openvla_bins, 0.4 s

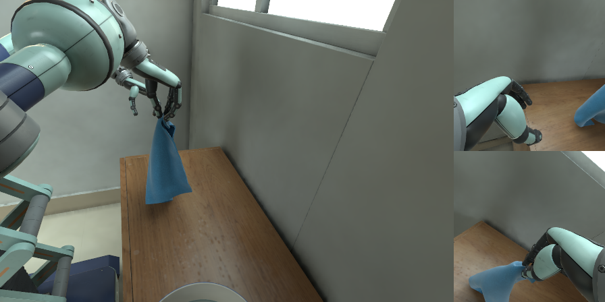R -157 -96 575, -11 84 54, 92 -11 37, 0, tips 15 36 126, 21 52 126, 2 51 128, -13 48 122. L -307 -147 864, 13 99 -8, -92 9 -38, 52, tips 15 -13 125, 21 -80 126, 4 -80 125, -12 -81 122. Camera 548, 11 -84 -53

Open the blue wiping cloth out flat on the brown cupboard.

128 128 128 128 128 128 0 128 128 128 128 128 128 128 128 128 128 128 128 128 128 128 128 128 128 137 128 128 128 128 128 128 128 128 128 128 128 128
